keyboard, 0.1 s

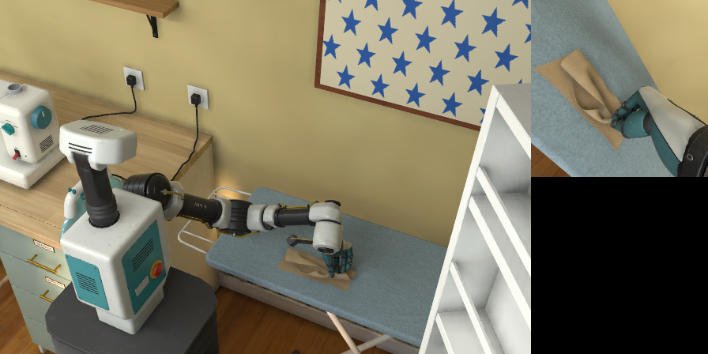R 207 1442 1259, 14 97 -18, 22 14 96, 0, tips 18 40 125, 21 51 126, 6 45 124, -13 47 121, -28 49 109. Camera 1490, 0 65 76, 100 -1 0

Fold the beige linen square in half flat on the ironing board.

> d5 w5 i1 e1 j1
